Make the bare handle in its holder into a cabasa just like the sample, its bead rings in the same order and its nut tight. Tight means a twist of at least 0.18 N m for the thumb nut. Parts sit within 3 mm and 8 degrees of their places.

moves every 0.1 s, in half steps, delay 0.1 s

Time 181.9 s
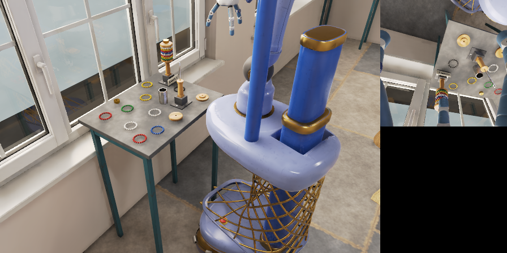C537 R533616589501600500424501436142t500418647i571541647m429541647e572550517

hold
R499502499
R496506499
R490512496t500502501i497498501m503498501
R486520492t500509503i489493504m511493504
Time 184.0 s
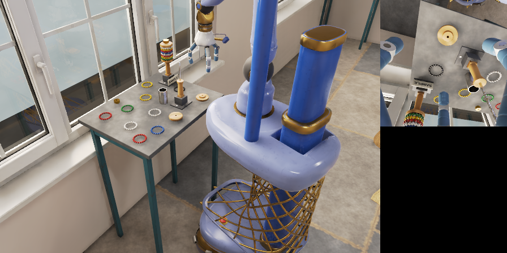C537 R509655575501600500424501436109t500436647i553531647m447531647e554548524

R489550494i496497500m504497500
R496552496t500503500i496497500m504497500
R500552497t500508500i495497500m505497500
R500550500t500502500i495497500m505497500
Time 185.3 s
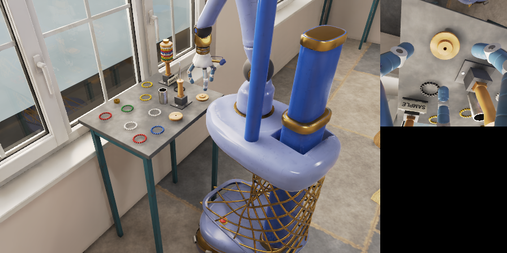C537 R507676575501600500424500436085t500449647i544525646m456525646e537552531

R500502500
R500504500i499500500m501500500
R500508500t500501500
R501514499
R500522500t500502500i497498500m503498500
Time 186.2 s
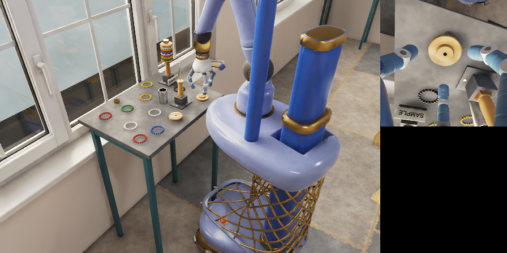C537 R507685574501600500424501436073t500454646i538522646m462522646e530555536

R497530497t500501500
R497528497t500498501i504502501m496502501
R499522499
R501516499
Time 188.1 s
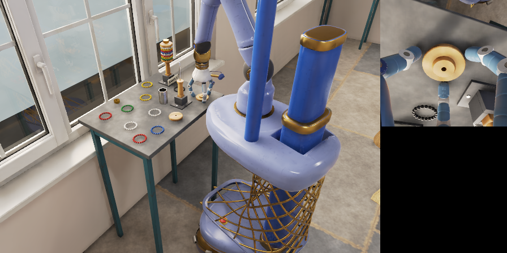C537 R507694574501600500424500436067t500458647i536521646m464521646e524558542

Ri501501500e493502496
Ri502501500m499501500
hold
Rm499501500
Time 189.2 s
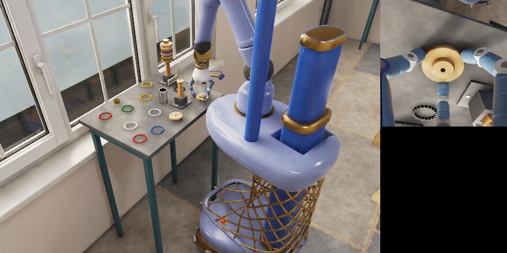C537 R507694574501600500424500436053t500465645i530517645m470517645e524558541

hold
Ri485491495m515492495
hold
Rm516491495
hold
R500498500
R500496500
R500494500
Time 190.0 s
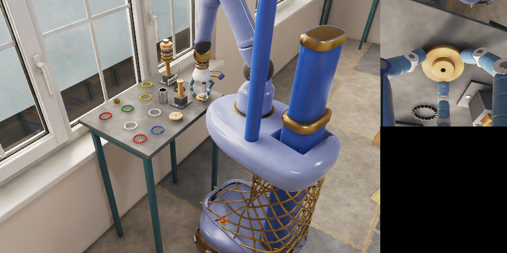C537 R507693574501600500424500436053t500465646i529517646m470517646e524558540

R500490500
R500486500
R500482500
R500480500
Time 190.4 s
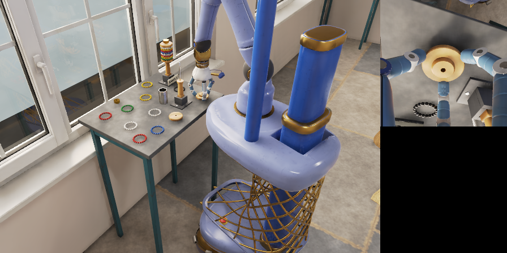C537 R507691574501600500424500436053t500465646i529517646m470517646e526557538

R501478501
R500480500
R499486499
R500492500
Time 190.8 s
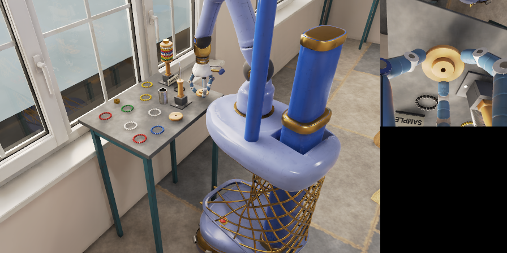C537 R507687574501600500424500436053t500465646i529517646m470517646e529555536

hold
hold
hold
R499494499
R499486499
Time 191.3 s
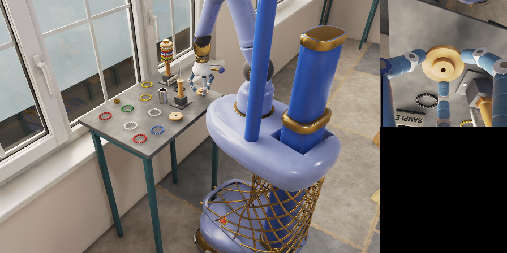C537 R507686574501600500424500436053t500465646i529517646m470517646e529555535

R501476499
R501464499
R501450501
R501440501
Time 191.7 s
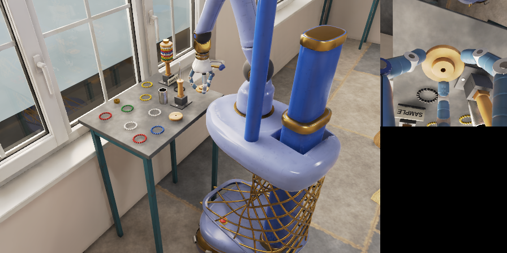C537 R507680574501600500424500436053t500465646i529517646m470517646e536552531

R503434500
R501432499
R500432500
R500430500
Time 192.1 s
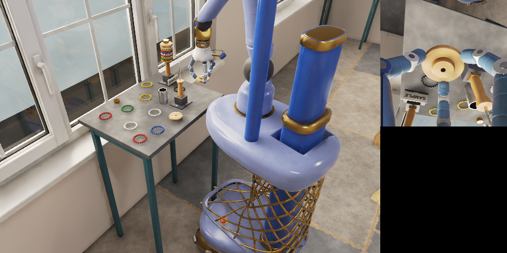C537 R507665574500600500423500436053t500465646i529517646m470517646e549549526

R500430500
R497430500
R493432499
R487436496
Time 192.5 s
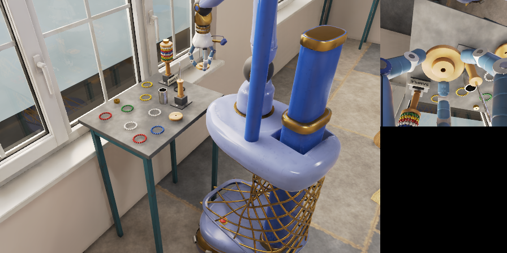C537 R507649574500600500423500436053t500465646i529517646m470517646e559548522

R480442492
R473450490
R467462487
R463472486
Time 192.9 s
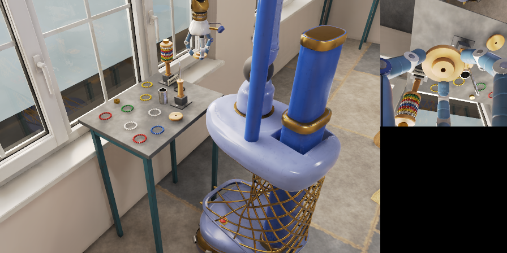C537 R502637571501600500423501436035t500473644i521512643m479512643e561548521

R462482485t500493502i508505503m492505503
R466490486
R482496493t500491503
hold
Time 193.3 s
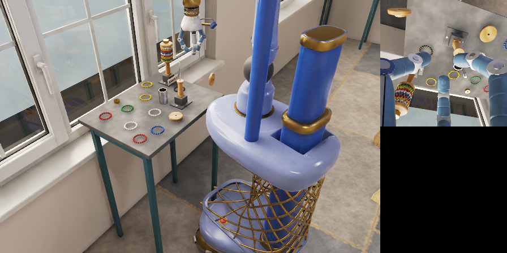C537 R495634569501600500424501436046t500468646i526515646m474515646e557548521

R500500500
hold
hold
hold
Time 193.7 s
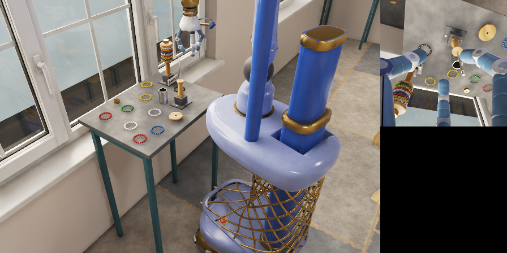C537 R495634569501600500424501436051t500466646i529517646m471517646e557548521

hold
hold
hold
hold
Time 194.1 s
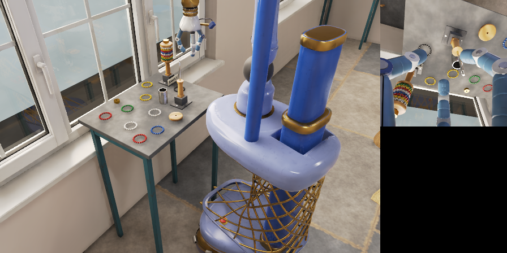C537 R495634569501600500424500436051t500466646i529517646m471517646e557548521

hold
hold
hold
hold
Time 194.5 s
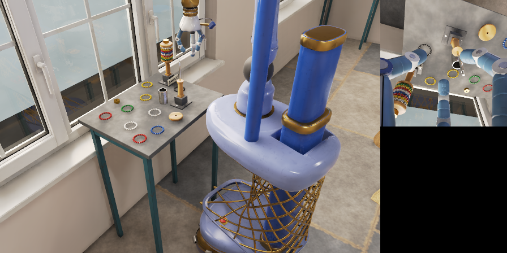C537 R495634569501600500424500436051t500466646i529517646m471517646e557548521

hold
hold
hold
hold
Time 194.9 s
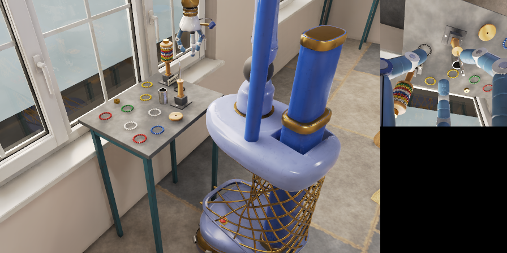C537 R495634569501600500424500436051t500466646i529517646m471517646e557548521

hold
hold
B500497500
B500492500
B499486500
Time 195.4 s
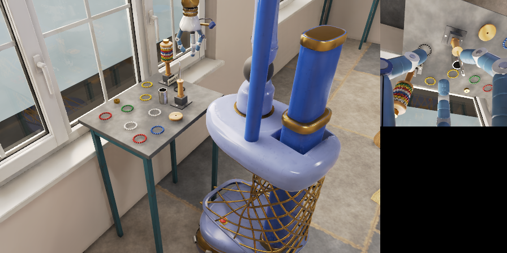C537 R495634569501600500424501436051t500466646i529517646m471517646e559548522

B499479500
B499472500
B498467500
B498461500
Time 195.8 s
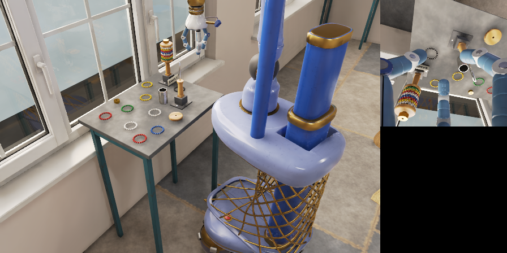C537 R504634575501600500424501436051t500466646i529517646m471517646e568548529

B498457500
B498452500
B498448500
B497446500
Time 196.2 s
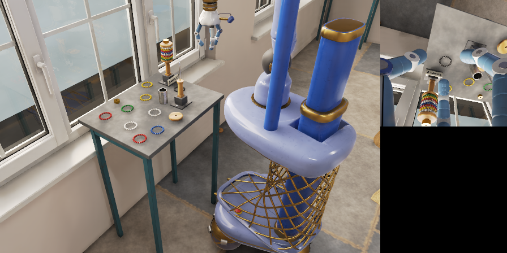C537 R519634587501600500424501436051t500466646i529517646m471517646e584548542

B497444499
B497443499
B497442500
B498443500
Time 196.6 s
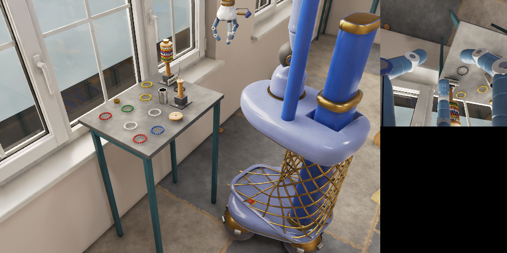C537 R542634604501600500423501436051t500466646i529517646m471517646e604548557

B498444500
B497446500
B497449500
B498453500
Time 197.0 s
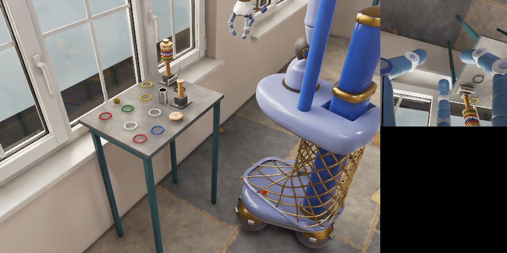C537 R559634617501600500423500436051t500466646i529517646m471517646e623548571

B498456500
B498461500
B499467500
B499473500
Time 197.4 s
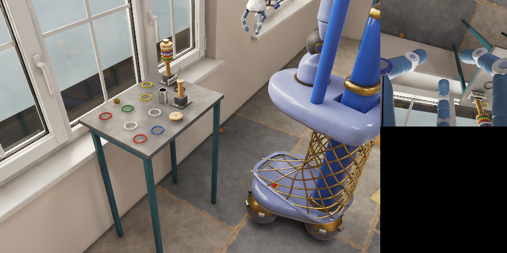C537 R574634628501600500423500436051t500466646i529517646m471517646e637548582

B499479500
B499486500
B500492500
B501496500
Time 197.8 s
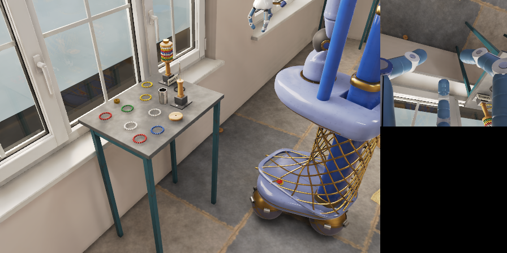C537 R580634633501600500423500436051t500466646i529517646m471517646e642548586

B506493500
B512486500
B519479500
B524472500
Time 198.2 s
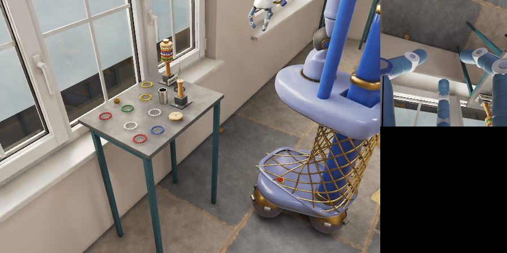C537 R581634639501600500423501436051t500466646i529517646m471517646e644548594

B529465500
B534460500
B538456500
B541452500
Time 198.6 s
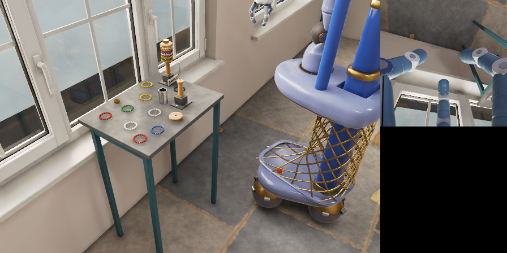C537 R585634660501600500423501436051t500466646i529517646m471517646e648548616

B543449500
B544448500
B544448500
B543450500
